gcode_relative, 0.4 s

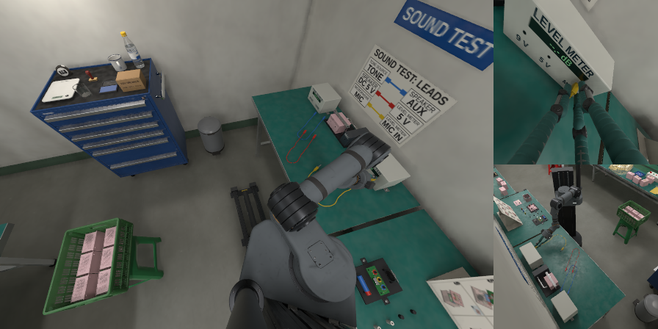R 560 -339 63, 44 -75 -50, 25 -43 87, 19. Base. Camera 7 186 849, 51 14 -85, 26 -97 0

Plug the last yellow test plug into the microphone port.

G91 G1 X-0.8 Y1.1 Z1.9 A-0.2 B0.4 C0.0 S29.9
